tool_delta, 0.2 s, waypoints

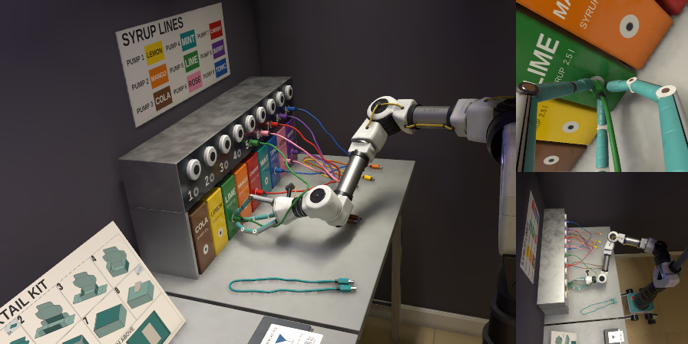R -132 745 1332, -86 33 39, 30 94 -14, 19, tips 0 -19 198, 11 8 198, -12 8 198. Base. Camera 1681, -4 41 91, 99 10 0

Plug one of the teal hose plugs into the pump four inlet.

R500500501500500500523t500493502i512506502m487506502 B500500500
